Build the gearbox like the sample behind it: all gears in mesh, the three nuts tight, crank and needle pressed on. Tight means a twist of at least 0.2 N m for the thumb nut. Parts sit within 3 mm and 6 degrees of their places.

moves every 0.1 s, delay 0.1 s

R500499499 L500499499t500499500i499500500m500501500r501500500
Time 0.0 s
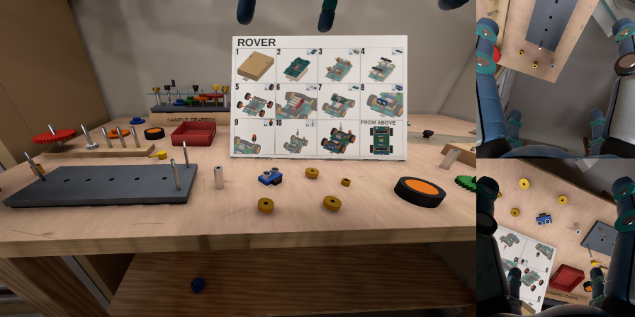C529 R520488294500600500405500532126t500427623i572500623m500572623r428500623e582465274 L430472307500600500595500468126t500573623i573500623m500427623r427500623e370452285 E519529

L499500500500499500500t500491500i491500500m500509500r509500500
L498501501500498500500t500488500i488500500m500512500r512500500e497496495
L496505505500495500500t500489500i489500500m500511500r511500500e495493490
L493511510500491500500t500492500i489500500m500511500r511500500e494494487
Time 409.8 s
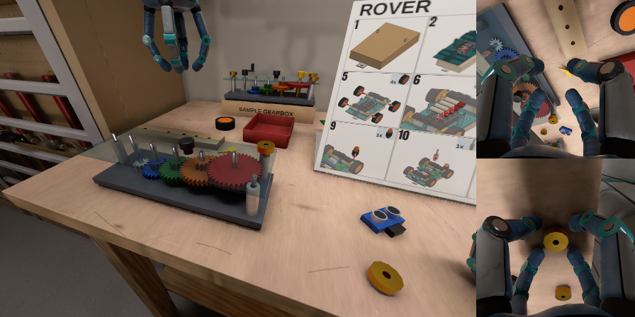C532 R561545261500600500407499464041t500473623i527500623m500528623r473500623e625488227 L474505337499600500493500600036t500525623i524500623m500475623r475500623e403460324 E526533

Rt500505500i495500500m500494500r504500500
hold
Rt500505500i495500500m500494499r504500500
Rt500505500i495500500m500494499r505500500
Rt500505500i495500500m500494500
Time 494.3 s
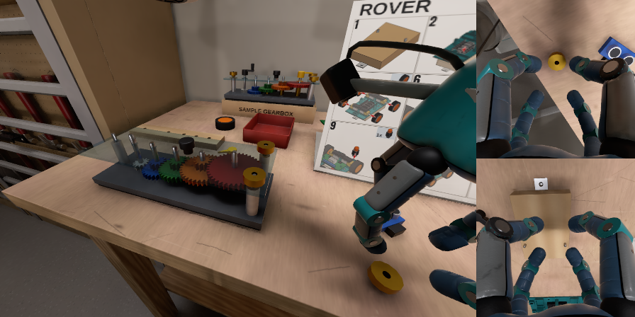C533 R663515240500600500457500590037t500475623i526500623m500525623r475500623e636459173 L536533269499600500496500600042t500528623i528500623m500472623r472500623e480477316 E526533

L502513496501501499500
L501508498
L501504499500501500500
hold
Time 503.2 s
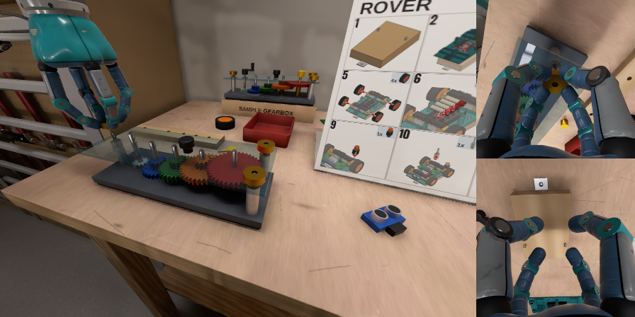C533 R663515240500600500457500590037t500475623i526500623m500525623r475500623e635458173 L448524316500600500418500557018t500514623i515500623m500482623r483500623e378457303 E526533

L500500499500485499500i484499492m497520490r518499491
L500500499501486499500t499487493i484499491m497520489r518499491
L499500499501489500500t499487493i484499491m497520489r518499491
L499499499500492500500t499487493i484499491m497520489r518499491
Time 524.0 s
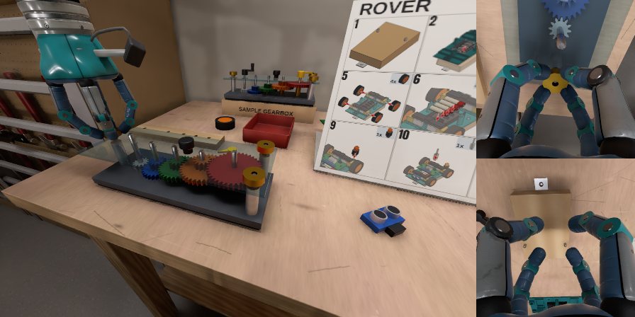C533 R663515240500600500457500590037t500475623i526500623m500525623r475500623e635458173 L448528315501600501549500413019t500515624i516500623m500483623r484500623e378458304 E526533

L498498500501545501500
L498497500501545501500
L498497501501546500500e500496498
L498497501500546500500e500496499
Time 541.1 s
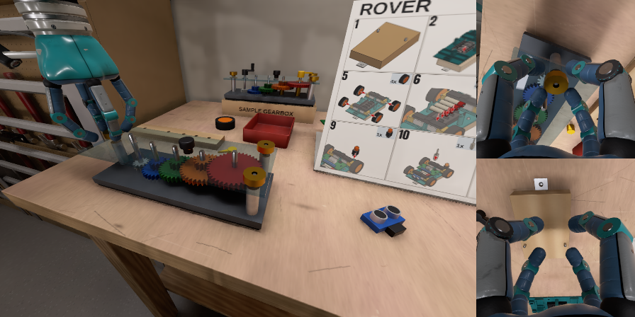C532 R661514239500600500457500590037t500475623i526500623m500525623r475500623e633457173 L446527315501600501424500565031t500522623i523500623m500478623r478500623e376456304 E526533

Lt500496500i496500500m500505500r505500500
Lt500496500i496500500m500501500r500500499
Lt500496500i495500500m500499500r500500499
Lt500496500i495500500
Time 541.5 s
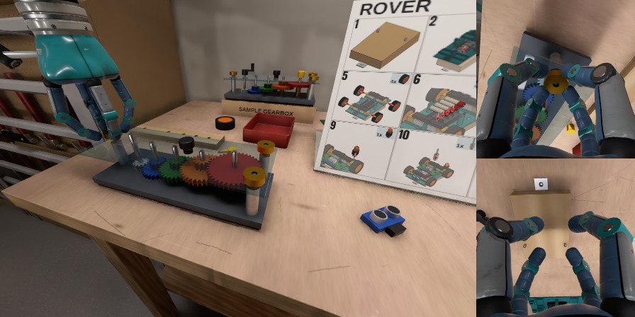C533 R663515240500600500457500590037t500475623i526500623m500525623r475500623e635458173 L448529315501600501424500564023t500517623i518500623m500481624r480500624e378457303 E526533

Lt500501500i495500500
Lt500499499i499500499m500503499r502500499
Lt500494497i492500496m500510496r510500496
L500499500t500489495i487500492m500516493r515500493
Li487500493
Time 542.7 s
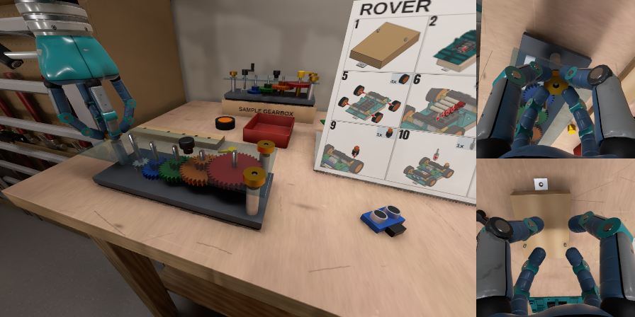C532 R661514239500600500457500590037t500475623i526500623m500525623r475500623e633457173 L446527316501600500426500567019t500514623i514500622m500482623r481500622e376456304 E526533

L501498499500533500500
L501498499501542500500i487500493m500514493
L501498499501545500500t500489494i485500492m500516492r515500493
L500498499500546500500t500487494i483500491m500518491r517500492
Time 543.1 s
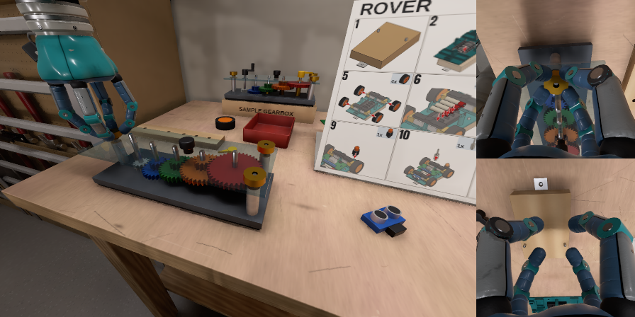C532 R661514239500600500457500590037t500475623i526500623m500525623r475500623e633457173 L446527316501600501469499595019t500515623i514500622m500482623r482500622e376456304 E526533

L500498498500547501500t500487493i482501490m500518490r518501491e501497501
L501498498501546501500r518501491
L501498498500546500500r518501491
L500498498500546500500
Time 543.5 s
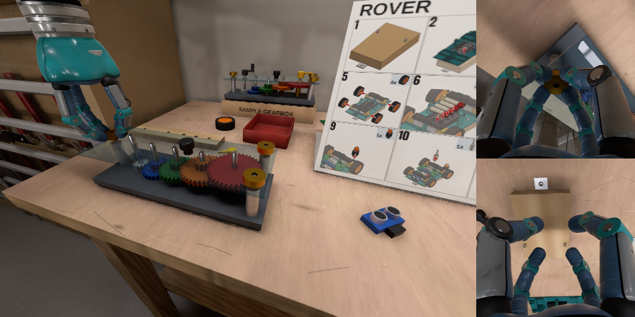C532 R661514239500600500457500590037t500475623i526500623m500525623r475500623e633457172 L446528316500600501536499593019t500515623i514500622m500483622r482500622e376456304 E526533

L500498497500547500500
L499498497500547501500
L499498497500547501500
L499498497500546501500
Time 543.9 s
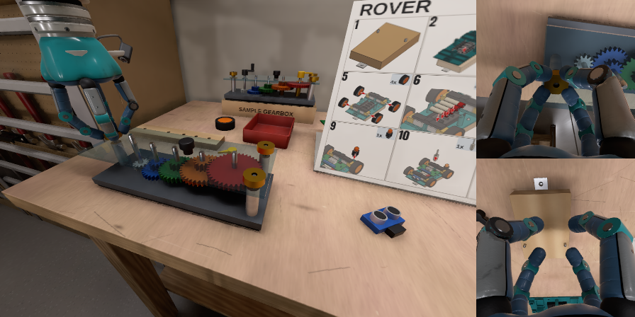C532 R661514239500600500457500590037t500475623i526500623m500525623r475500623e633457172 L446528316501600501588499548019t500515623i514500622m500483622r482500622e376457304 E526533

L498498496500546500500
L497497496500546500500i482501489m500517491r517501491e499495497
L497497497500546501500i482501489r517501491
L497498497500546501500i482502489r517502491
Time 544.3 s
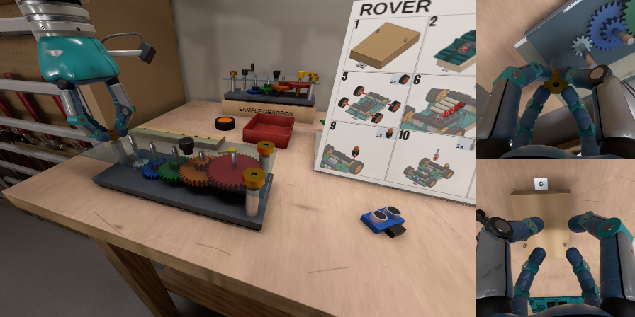C533 R663516240500600500457500590037t500475623i526500623m500525623r475500623e635458173 L449529316502600501598499482019t500515623i514500623m500483622r482500622e378458304 E526533

L497497497500546501500t500486492i482502489r517502491
L497497498501546501500i482502489r517502491
L497497498501546501500i481502489r517502491
L497497498500546501500i482502490r517502492
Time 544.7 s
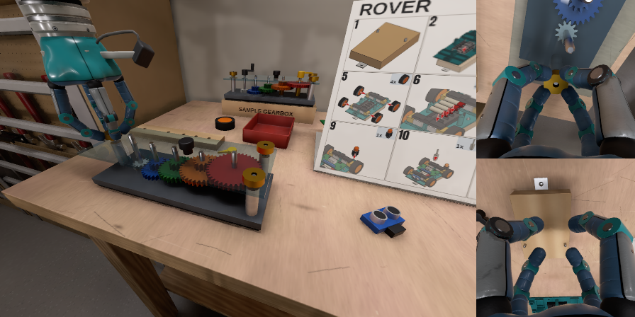C533 R663516240500600500457500590037t500475623i526500623m500525623r475500623e635458173 L449529315502600501564500423019t500515623i514500623m500483622r482500622e378458304 E526533

L497498499500546501500i481502489r517502491
L497497500501546501500i481502490r517502492
L497497500501546501500i482502489r517502492e500495499
L497497501501546501500i481502489r517502492
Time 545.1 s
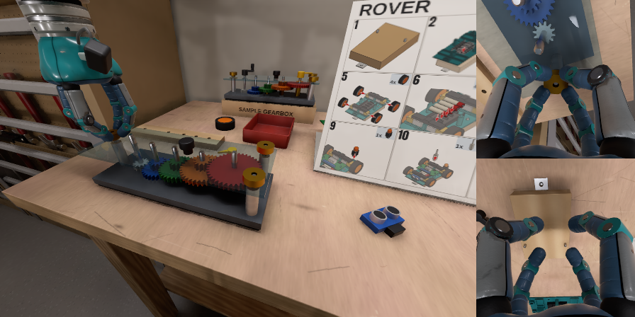C533 R663515240500600500457500590037t500475623i526500623m500525623r475500623e635458173 L449529315501600501500501400019t500514623i514500623m500482622r482500622e378458304 E526533

L497497501501546501500i481502489r517502492
L498498501501546500500i481502489r517502491
L498497501501546500500i481502489r517502491
L499497502501545501500t500487493i481502489r517503491
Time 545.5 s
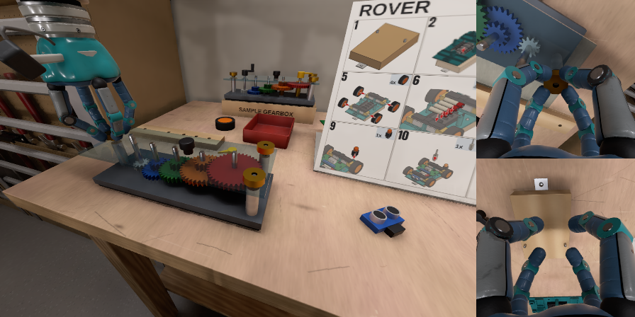C533 R663515240500600500457500590037t500475623i526500623m500525623r475500623e635458173 L448529315501600500437501423019t500514623i514500623m500482622r482500622e379458304 E526533

L499497502501538501500i481503489r517503491
L499497502501528500500i481503489m501518491r517503491
L499497502501515500500i481503489m501518491r517503491
Li481503489m501518491r517503491
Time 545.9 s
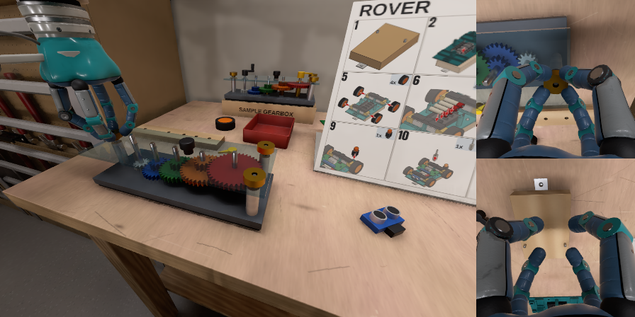C532 R661514239500600500457500590037t500475623i526500623m500525623r475500623e633457173 L446528315501600500407501463019t500514623i514500623m500482623r482500622e376457305 E526533

Li481503489m501518491r517503491
L500497502500500500500i481503489m501518491r517503491
Li481503489m501518491r517503491
Li481503489m501518491r517503491
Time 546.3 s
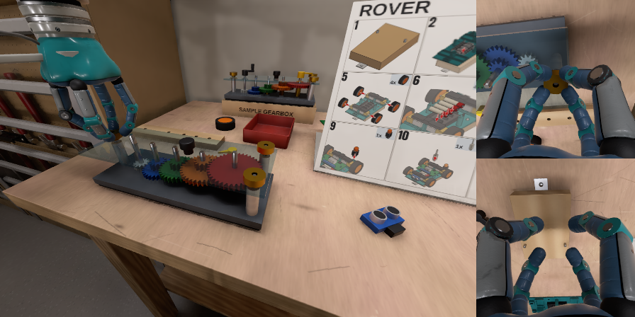C532 R661514239500600500457500590037t500475623i526500623m500525623r475500623e633457173 L446528315501600500406501465019t500514623i514500623m500482623r482500622e377457305 E526533

Lt500490495i486502493m501514494r513502494
Lt500496498i495501498m500505498r505501498
Lt500501500i501500500m500499500r499500500
Lt500502500i502500500m500498500r498500500
Lt500503500i503500500m500497500r497500500
Lt500503500i503500500m500496500r496500500
Lt500506500i506500499r497500500
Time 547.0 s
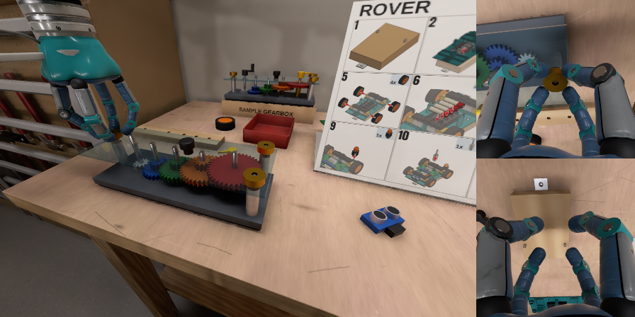C532 R661514239500600500457500590037t500475623i526500623m500525623r475500623e633457173 L446528316501600500406501465025t500518623i518500623m500480623r480500623e377457305 E526533

Lm500498500
Lt500503500i503500500
hold
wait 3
L499496499
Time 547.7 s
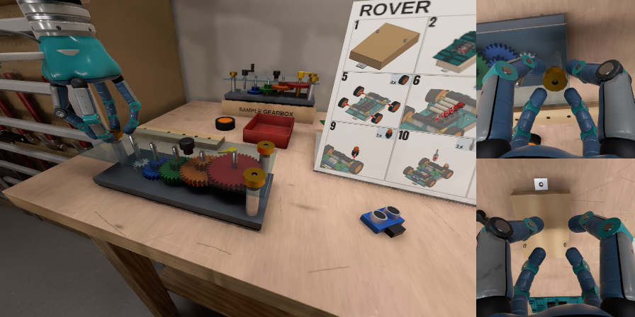C532 R661514239500600500457500590037t500475623i526500623m500525623r475500623e633457173 L446527316501600500407501464033t500523623i523500623m500477623r477500623e376457304 E526533

L499494499
L500493499
L500493499500498500500
L500495500500488500500
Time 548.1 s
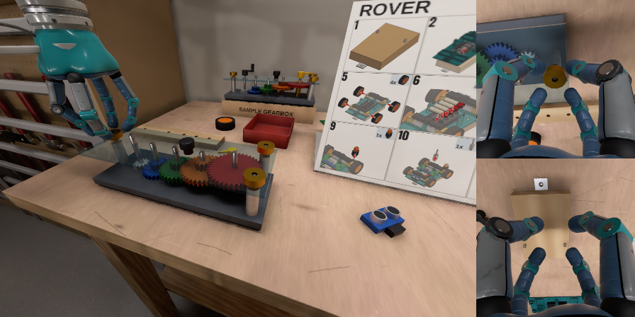C532 R661514239500600500457500590037t500475623i526500623m500525623r475500623e633457173 L446526316501600500407501464033t500523623i523500623m500477623r477500623e376456304 E526533

L500498500500476500500
L501499500500462499500
L501499500500452499500e501498500
L500499499500448500500e501497500
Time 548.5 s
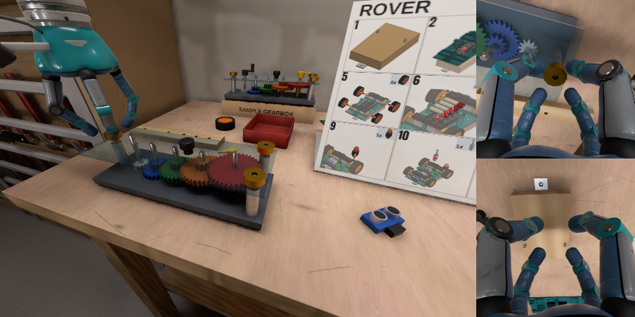C532 R661514239500600500457500590037t500475623i526500623m500525623r475500623e633457173 L446525316501600501431501428033t500523623i523500623m500477623r477500623e376456304 E526533

L500498499500447500500
L500498499499447499500
L499498499499447499500
L499498499500447500500
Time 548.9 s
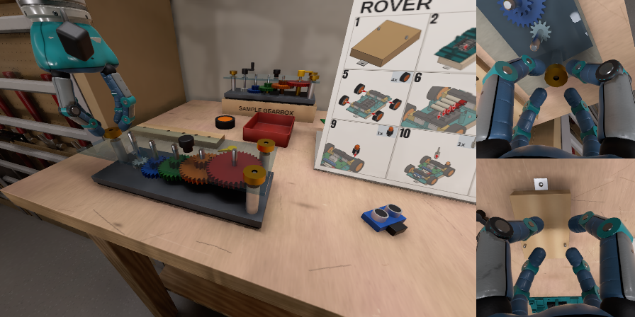C533 R662514238500600500457500590037t500475623i526500623m500525623r475500623e634457171 L447525315501600501503500400033t500523623i523500623m500477623r477500623e377455303 E526533

L499499500500448500500
L500499500500448499500
L500498500500447499500
L500498499499447499500e501497500
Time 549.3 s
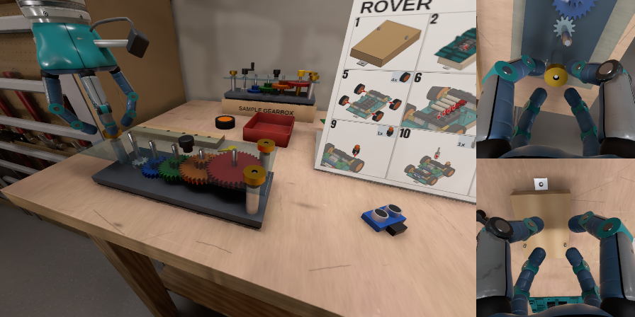C533 R662512239500600500457500590037t500475623i526500623m500525623r475500623e634455172 L447523315501600501573500432033t500523623i523500623m500477623r477500623e377453303 E526533

L499499499499447500500
L499498500500447500500
L499498500500447500500
L500498499500447499500
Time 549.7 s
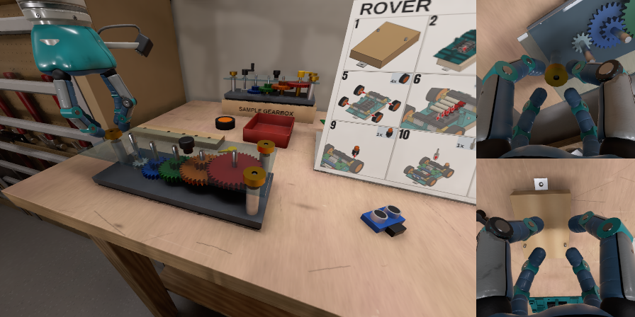C532 R661514239500600500457500590037t500475623i526500623m500525623r475500623e633457173 L446525316501600501600499505033t500523623i523500623m500477623r477500623e376455304 E526533

L500499499500447499500
L500499499499447500500
L500498500499447500500
L500498500500447500500e501497501
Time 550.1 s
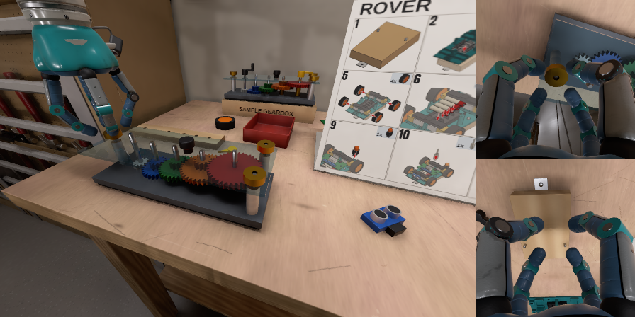C532 R661514239500600500457500590037t500475623i526500623m500525623r475500623e633457173 L446525316500600501566499575033t500523623i523500623m500477623r477500623e376455304 E526533

L500498499500447500500
L500498499500447499500
L500499499500447499500
L500498499500447500500
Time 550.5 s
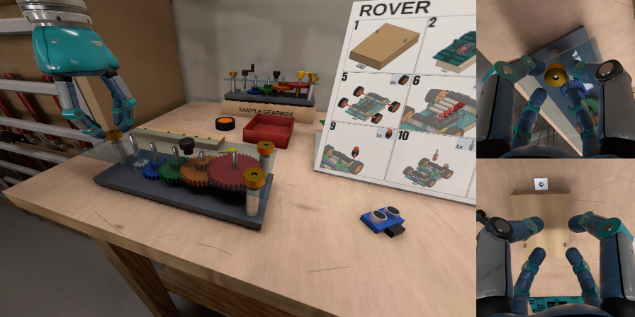C533 R663516240500600500457500590037t500475623i526500623m500525623r475500623e636458173 L448527315501600501492499600033t500523623i523500623m500477623r477500623e378456304 E526533

L500498499499449500500
L500498500499457499500
L499498500500468499500
L499498499500482500500
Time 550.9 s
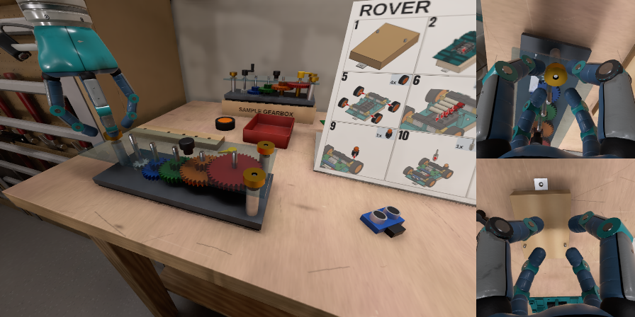C532 R661514239500600500457500590037t500475623i526500623m500525623r475500623e633457173 L447525316501600500431500572033t500523623i523500623m500477623r477500623e376455304 E526533

hold
L501500500
L501502500
L500503500
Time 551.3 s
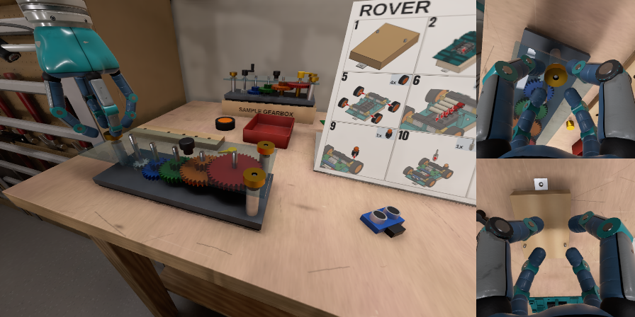C532 R661514239500600500457500590037t500475623i526500623m500525623r475500623e633457173 L447526316501600500424500565033t500523623i523500623m500477623r477500623e376456304 E526533

L499503500
L499502499
hold
hold
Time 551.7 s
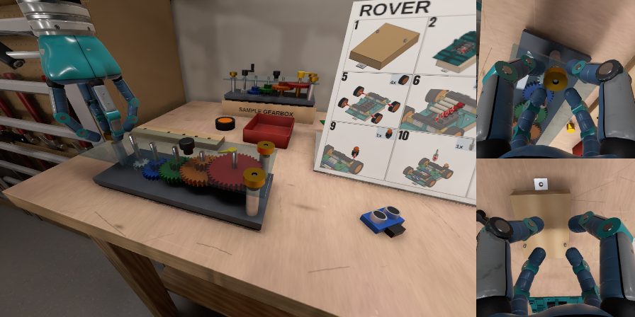C532 R661514239500600500457500590037t500475623i526500623m500525623r475500623e633457173 L447527316501600500424500565033t500523623i523500623m500477623r477500623e376456304 E526533

hold
L499498500t500495500i495500500m500505500r504500500
hold
L499498500t500495500i495500500m500505500r504500500
Lt500495500i495500500m500505500r504500500
Lt500495500i495500500m500501500r504500500
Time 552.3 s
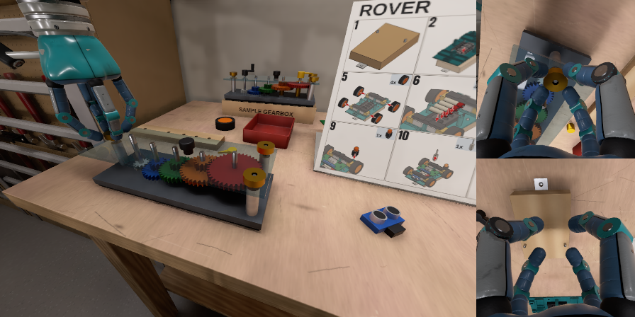C532 R661514239500600500457500590037t500475623i526500623m500525623r475500623e633457173 L446527316501600500424500565025t500519623i519500623m500481623r480500623e376456304 E526533

Lt500497499i496500498m500505498r504500499
Lt500491495i487500493m500515493r513500494
Lt500486491i479500487m500523487r521500488
Lt500489494i483500491m500519490r517500491
Lr516500492
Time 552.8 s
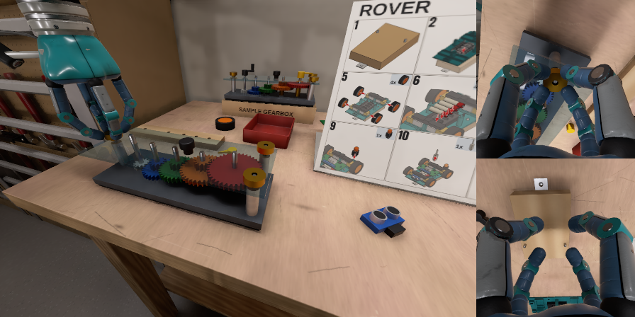C532 R661514239500600500457500590037t500475623i526500623m500525623r475500623e633457173 L446527316501600500424500565020t500515623i516500623m500482623r483500623e376456304 E526533

hold
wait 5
L500499500500505500500
L500499500500515500500
L500499500500526500500e501497500
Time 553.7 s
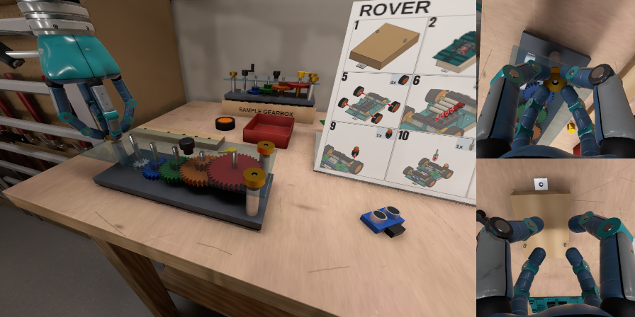C532 R661514239500600500457500590037t500475623i526500623m500525623r475500623e633457173 L446527316501600500426500567020t500515622i516500622m500482623r483500622e376456304 E526533

L500499500501535500500i483499491m500520489r516499491
L500499500501541500500t500488494i481499490m500522488r519499490
L500499500500543500500t500486492i479499488m500524486r521499488
L500498499500543501500i478499487m500525485r521499487
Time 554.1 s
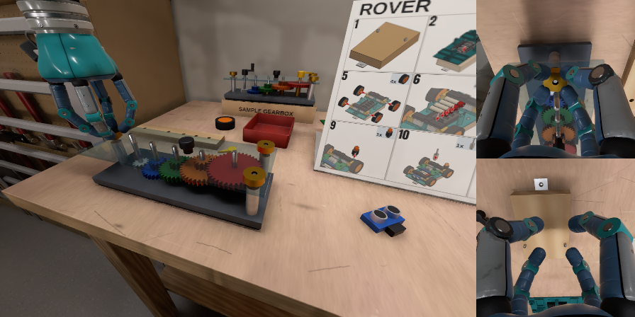C533 R663515240500600500457500590037t500475623i526500623m500525623r475500623e635458173 L448528316501600501466499594020t500515622i516500622m500482623r483500622e378457304 E526533

L500499499501543501500t500487493i481499489m500522487r519499489
L499500500501543500500t500492496i484500491m500517491r516500492
L499500500500543500500t500491495i483500490m500518490r517500491
L499500500500543501500t500490494i481500489m500519489r518500489
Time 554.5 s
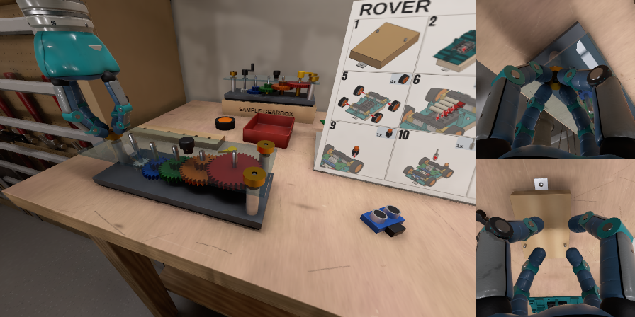C533 R663515240500600500457500590037t500475623i526500623m500525623r475500623e635458173 L448528316501600501529499596013t500512621i514500621m500486622r485500621e378457304 E526533

L499501500501543501500i480500488m500520488r519500489e501498501
L499501499501543500500
L499501499500543500500
L499501500500543501500
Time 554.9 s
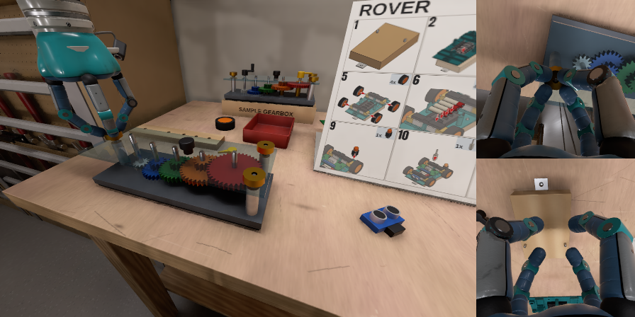C533 R663515240500600500457500590037t500475623i526500623m500525623r475500623e635458173 L448528316501600501581498559013t500512621i514500622m500486622r485500621e378457304 E526533

L498501499500543501500
L498501499501543500500
L498501500500543500500
L498501500500543501500
